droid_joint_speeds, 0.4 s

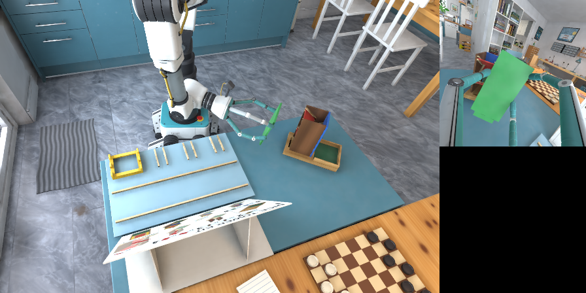R joints 29 116 -111 124 -73 -80 -91, 303 -597 927, 91 -40 -13, -42 -89 -18, 93, tips 0 -64 203, 39 26 200, -41 24 200. Torso joints 297. Base. Camera 47 -1192 1572, 10 61 -78, 99 -7 7

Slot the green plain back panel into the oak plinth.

[0.14, -0.59, 0.17, -0.23, 0.19, -0.28, -0.60, 0.56, 0.000, 0.000, 0.000, 0.000, 0.000, 0.000, 0.000, 0.000, 0.000, 0.000, 0.000, 0.000, 0.000]
